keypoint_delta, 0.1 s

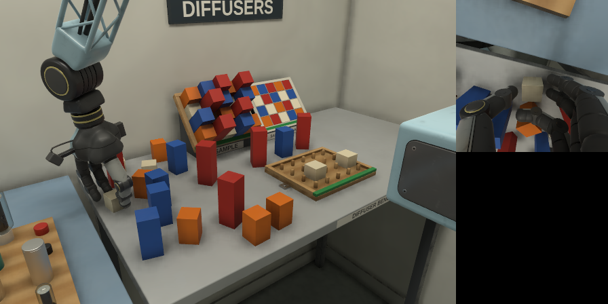R -269 387 669, 10 99 10, -71 0 70, 55, tips 0 -40 176, 30 37 178, 0 38 178, -30 -17 149. Base. Camera 1286, -1 40 92, 100 2 0

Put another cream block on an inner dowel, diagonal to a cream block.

R500500500486500513513500487t500511500i500499500m500492500r500500499 B500500500
